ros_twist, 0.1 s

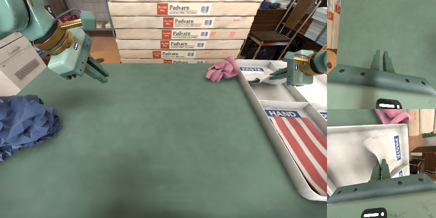R 693 -458 887, 65 9 -75, 76 -5 65, 4. L 551 176 983, 32 -34 -88, -94 0 -34, 10. Base. Head 0 48. Camera 221 0 1208, 67 0 -74, 0 -100 0

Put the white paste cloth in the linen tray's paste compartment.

right_twist: {linear: {x: -0.061, y: 0.002, z: -0.049}, angular: {x: 0.00, y: 0.00, z: 0.00}}
right_gripper: {position: 0.006}
left_twist: {linear: {x: 0.000, y: 0.000, z: 0.000}, angular: {x: 0.00, y: 0.00, z: 0.00}}
left_gripper: {position: 0.010}
cmd_vel: {linear: {x: 0.000, y: 0.000}, angular: {z: 0.00}}
head: {pan: 0.00, tilt: 0.00}
